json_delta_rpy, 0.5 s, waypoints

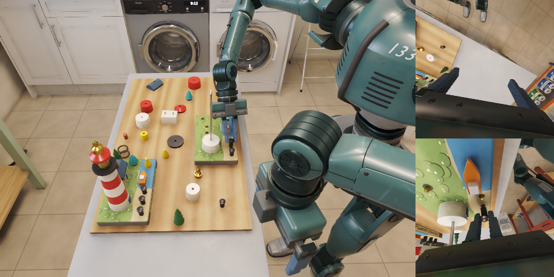R 343 -183 925, 6 58 -81, -99 11 1, 17. L 420 240 1149, 0 0 -100, 0 100 0, 110. Base. Camera 582 422 1595, -18 -67 -72, -96 27 -1

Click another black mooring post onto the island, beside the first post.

{"right": {"position": {"x": 0.2, "y": 0.4, "z": -9.0}, "rotation": {"roll": -0.1, "pitch": 0.0, "yaw": 0.0}, "grip": 0.00}, "left": {"position": {"x": -0.1, "y": 0.1, "z": 0.0}}, "base": {"forward": -0.1, "left": -0.1, "turn_left": 0.0}}
